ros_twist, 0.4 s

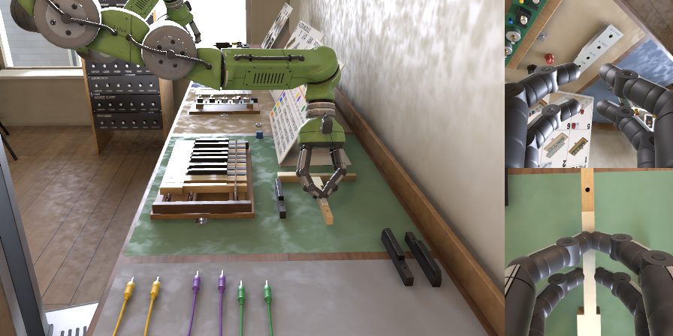R 607 -327 66, -12 -46 -88, -97 26 0, 0, tips 19 -2 145, 18 7 145, -18 10 146, -18 -10 146. L 483 525 239, 32 42 -85, -44 86 26, 15, tips 19 16 146, 18 -16 146, -18 -16 146, -18 15 146. Base. Camera 250 -1051 486, 25 87 -42, 96 -28 0

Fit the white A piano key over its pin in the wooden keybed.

right_twist: {linear: {x: 0.001, y: -0.002, z: 0.003}, angular: {x: 0.00, y: 0.00, z: 0.00}}
right_gripper: {position: 0.000}
right_thumb: {thumb_x: 0.000, thumb_y: 0.000, thumb_z: 0.000}
right_index: {index_x: 0.000, index_y: 0.000, index_z: 0.000}
right_middle: {middle_x: 0.000, middle_y: 0.000, middle_z: 0.000}
right_ring: {ring_x: 0.000, ring_y: 0.000, ring_z: 0.000}
left_twist: {linear: {x: 0.000, y: 0.000, z: 0.000}, angular: {x: 0.00, y: 0.00, z: 0.00}}
left_gripper: {position: 0.015}
left_thumb: {thumb_x: 0.000, thumb_y: 0.000, thumb_z: 0.000}
left_index: {index_x: 0.000, index_y: 0.000, index_z: 0.000}
left_middle: {middle_x: 0.000, middle_y: 0.000, middle_z: 0.000}
left_ring: {ring_x: 0.000, ring_y: 0.000, ring_z: 0.000}
cmd_vel: {linear: {x: 0.000, y: 0.000}, angular: {z: 0.000}}
